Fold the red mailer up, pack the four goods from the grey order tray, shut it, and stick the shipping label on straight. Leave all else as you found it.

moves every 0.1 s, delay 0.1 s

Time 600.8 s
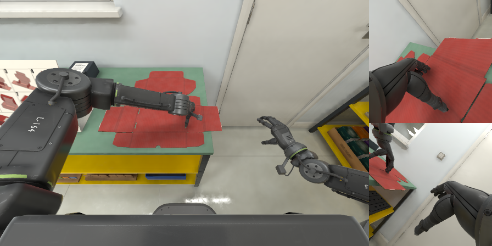C555 R577620324477572566478430568080t513490603i518589604m503590605r489590602l476588586e629555235 L506631352500600500466500406081t513511603i518411604m503410605r489410602l476412586e430557311 E500554

R479522497518492506500 L499497499
R479522498518493507500e488531543 L499497499
R473521498518495507500 L499497500
R464520499519497508500e479548534 L499497499
R456519501519499508500e474555529 L499497499
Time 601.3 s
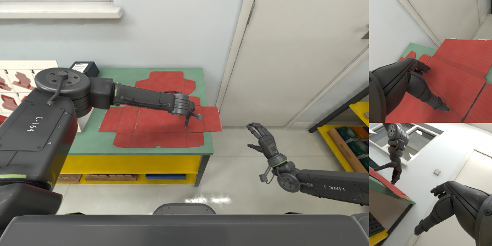C555 R567629323463549579480413544080t513490603i518589604m503590605r489590602l476588586e625566253 L506630352500600500466500406081t513511603i518411604m503410605r489410602l476412586e430557311 E500554

R452519503518500509500e469560522
R453517507516500508500e467557515 L499497499
R456513514513500506500e467551510 L500497499
R461509524509501504500e469542506 L500497499
R465504534505501502500e472534504 L500497499
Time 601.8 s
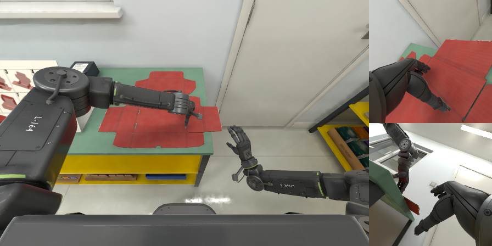C555 R548636327458524588490403521080t513490603i518589604m503590605r489590602l476588586e613589263 L506629352500600500466500406081t513511603i518411604m503410605r489410602l476412586e430556311 E500554

R471501536e476527503
R477499532 L499498499
R485499522
R492498512
hold
